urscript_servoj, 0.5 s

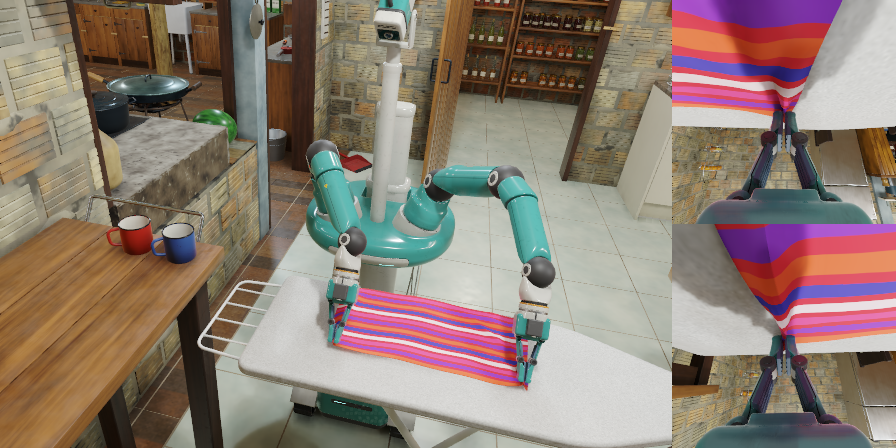R joints -22 61 70 -61 34 63, 709 9 904, 60 0 -80, 0 100 0, 2. L joints 23 48 62 -3 29 -28, 709 448 908, 59 1 -80, 0 100 1, 2. Torso joints 529. Camera 1598 198 1737, -85 -19 -50, -24 97 5
servoj([-0.3912, 1.0682, 1.2165, -1.0585, 0.5888, 1.1044]) # right
rq_move(249) # right
servoj([0.4042, 0.8439, 1.0803, -0.0491, 0.4998, -0.4865]) # left
rq_move(250) # left
set_torso([0.529])

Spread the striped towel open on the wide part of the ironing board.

servoj([-0.3820, 1.1032, 1.1697, -1.0753, 0.5819, 1.1064]) # right
rq_move(254) # right
servoj([0.4058, 0.8797, 1.0397, -0.0283, 0.4874, -0.5063]) # left
rq_move(255) # left
